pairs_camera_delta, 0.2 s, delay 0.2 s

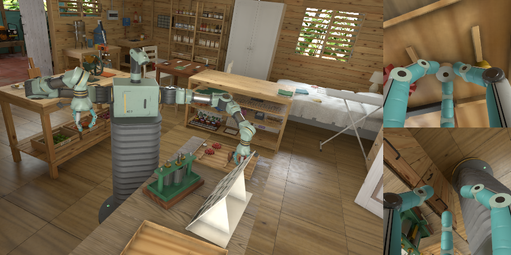R -521 -9 1237, -11 90 43, 0 -43 90, 46, tips 0 -31 147, 27 16 147, -27 15 146. L 310 235 1638, -10 89 44, -19 41 -89, 22, tips 0 18 146, 18 -11 146, -16 -9 146. Base. Camera 910, 10 -90 -43

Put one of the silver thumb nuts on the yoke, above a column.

R: position x=+0 y=+0 z=+0 rotation rx=+0.0 ry=+0.1 rz=-0.1 grip=+1 thumb thumb_x=+0 thumb_y=+0 thumb_z=+0 index index_x=+0 index_y=+0 index_z=+0 middle middle_x=+0 middle_y=+1 middle_z=+0 | L: position x=-18 y=-34 z=-34 rotation rx=+0.9 ry=-7.8 rz=-3.7 grip=-15 thumb thumb_x=+0 thumb_y=-17 thumb_z=-8 index index_x=-20 index_y=+12 index_z=-12 middle middle_x=+21 middle_y=+11 middle_z=-12 | base forward=+0 left=+0 turn_left=+0.0
